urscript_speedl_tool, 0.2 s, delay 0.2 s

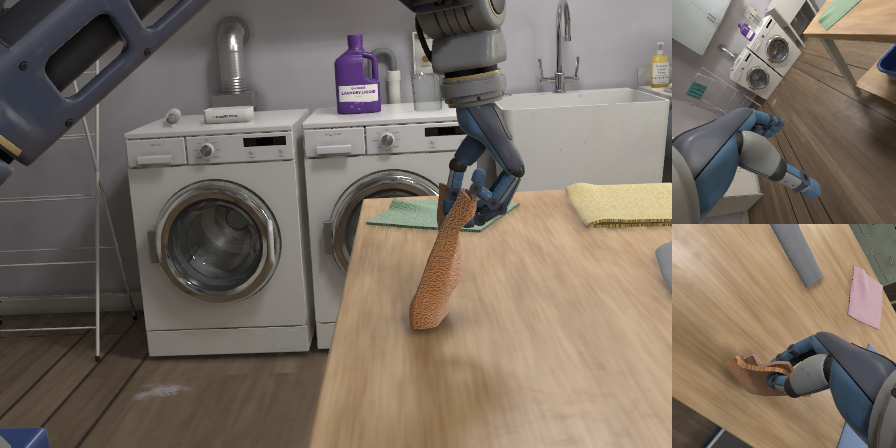R 120 199 910, -50 86 7, 85 51 -12, 5, tips 12 28 105, 20 46 106, 5 46 106, -8 34 54. L -370 103 961, 0 100 0, -7 0 -100, 81, tips 13 10 103, 18 -89 104, 3 -89 105, -11 -90 102. Camera 318, -1 22 98, 100 6 0

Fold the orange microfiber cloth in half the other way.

speedl(in_tool([0.006, 0.092, 0.030, -0.26, 0.00, 0.00]), a=5) # right
rq_move(248) # right
set_thumb([0.000, 0.000, 0.000]) # right
set_index([0.000, 0.000, 0.000]) # right
set_middle([0.000, 0.000, 0.000]) # right
set_ring([0.000, 0.000, 0.000]) # right
speedl(in_tool([0.000, 0.000, 0.000, 0.00, 0.00, 0.00]), a=5) # left
rq_move(0) # left
set_thumb([0.000, 0.000, 0.000]) # left
set_index([0.000, 0.000, 0.000]) # left
set_middle([0.000, 0.000, 0.000]) # left
set_ring([0.000, 0.000, 0.000]) # left
